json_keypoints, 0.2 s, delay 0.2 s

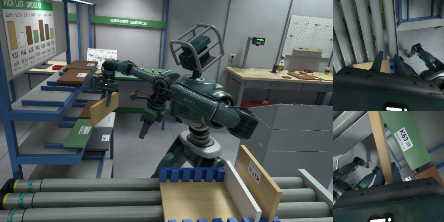R 444 -226 1117, 21 21 -96, 71 -70 0, 18. L 444 226 1158, 21 -21 -96, -70 -71 0, 30. Base. Camera 832 946 1580, -52 -77 -37, -84 53 8
{"right": {"points": [419.1, -251.2, 1231.6, 431.1, -212.9, 1116.9, 457.9, -239.6, 1117.0]}, "left": {"points": [419.4, 250.9, 1272.7, 426.9, 208.3, 1158.1, 462.0, 243.7, 1158.1]}, "base": [0.0, 0.0, 0.000]}

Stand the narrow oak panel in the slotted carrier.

{"right": {"points": [418.6, -251.1, 1232.7, 434.3, -216.3, 1118.1, 454.1, -236.0, 1118.2]}, "left": {"points": [419.3, 251.1, 1272.8, 426.8, 208.5, 1158.1, 461.9, 243.9, 1158.1]}, "base": [10.3, -6.1, 0.245]}
